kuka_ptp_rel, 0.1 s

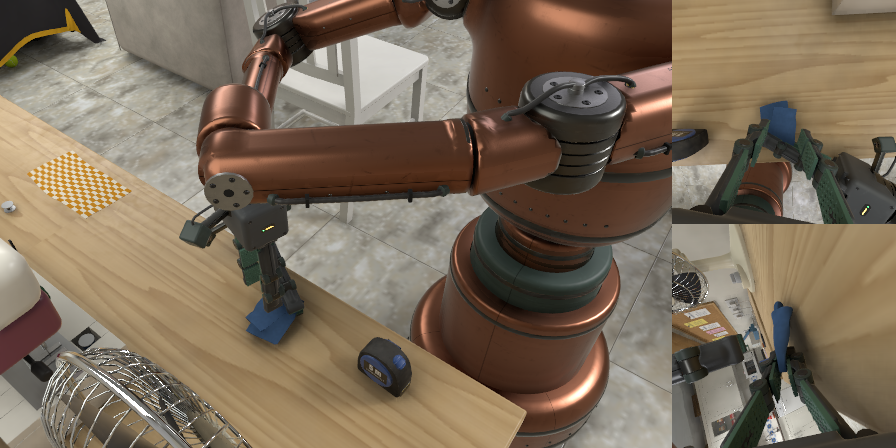R joints 17 65 -18 114 120 -35 29, 597 -205 778, 41 86 -29, -12 -26 -96, 10. L joints 107 -2 -74 26 -87 90 -149, 632 -224 840, 0 0 -100, -31 -95 0, 46. Torso joints 258. Camera 971 173 1466, -56 -43 -71, -61 80 -1

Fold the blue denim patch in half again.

R: GRIP(9.8)
L: PTP_REL {A1 -0.44, A2 0.15, A3 -0.19, A4 0.09, A5 -0.11, A6 -0.33, A7 2.78}
L: GRIP(84.3)
